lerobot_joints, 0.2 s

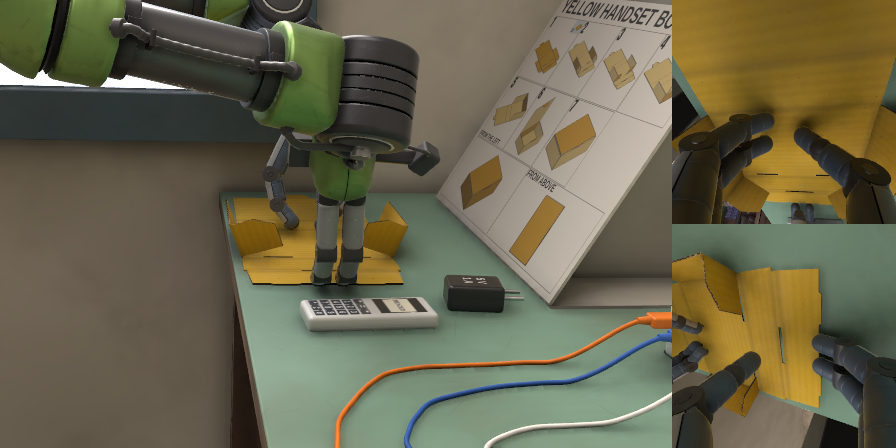R joints -12 -1 78 71 -73 83, 432 21 32, 1 47 -88, -2 -88 -47, 45, tips 0 -29 146, 12 33 148, -12 33 148. L joints 6 -8 93 29 -57 156, 433 178 21, -14 -26 -96, 96 -26 -8, 17, tips 0 17 146, 12 -17 146, -12 -17 147. Torso joints 743. Base. Camera 281 -893 293, 16 95 -25, 99 -16 4
{"right_j1.pos": -12.2, "right_j2.pos": -0.8, "right_j3.pos": 77.9, "right_j4.pos": 70.5, "right_j5.pos": -73.0, "right_j6.pos": 82.7, "right_grip.pos": 36, "right_thumb_x.pos": 0.0, "right_thumb_y.pos": -29.3, "right_thumb_z.pos": 145.7, "right_index_x.pos": 11.5, "right_index_y.pos": 32.8, "right_index_z.pos": 147.6, "right_middle_x.pos": -11.5, "right_middle_y.pos": 32.7, "right_middle_z.pos": 147.5, "left_j1.pos": 6.0, "left_j2.pos": -8.4, "left_j3.pos": 93.0, "left_j4.pos": 29.4, "left_j5.pos": -57.4, "left_j6.pos": 155.6, "left_grip.pos": 14, "left_thumb_x.pos": 0.0, "left_thumb_y.pos": 17.3, "left_thumb_z.pos": 145.5, "left_index_x.pos": 11.5, "left_index_y.pos": -17.0, "left_index_z.pos": 146.5, "left_middle_x.pos": -11.5, "left_middle_y.pos": -16.7, "left_middle_z.pos": 146.7, "t1.pos": 743.2, "forward.pos": 0.0, "left.pos": 0.0, "turn_left.pos": 0.0}

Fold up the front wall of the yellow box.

{"right_j1.pos": -13.1, "right_j2.pos": -1.0, "right_j3.pos": 80.0, "right_j4.pos": 70.6, "right_j5.pos": -73.0, "right_j6.pos": 84.8, "right_grip.pos": 25, "right_thumb_x.pos": 0.0, "right_thumb_y.pos": -29.1, "right_thumb_z.pos": 145.7, "right_index_x.pos": 11.5, "right_index_y.pos": 26.8, "right_index_z.pos": 146.6, "right_middle_x.pos": -11.5, "right_middle_y.pos": 26.8, "right_middle_z.pos": 147.3, "left_j1.pos": 6.1, "left_j2.pos": -8.2, "left_j3.pos": 91.2, "left_j4.pos": 30.1, "left_j5.pos": -56.6, "left_j6.pos": 154.7, "left_grip.pos": 23, "left_thumb_x.pos": 0.0, "left_thumb_y.pos": 26.5, "left_thumb_z.pos": 148.6, "left_index_x.pos": 11.5, "left_index_y.pos": -22.6, "left_index_z.pos": 149.3, "left_middle_x.pos": -11.5, "left_middle_y.pos": -17.3, "left_middle_z.pos": 147.0, "t1.pos": 742.3, "forward.pos": 0.1, "left.pos": 0.1, "turn_left.pos": 0.0}
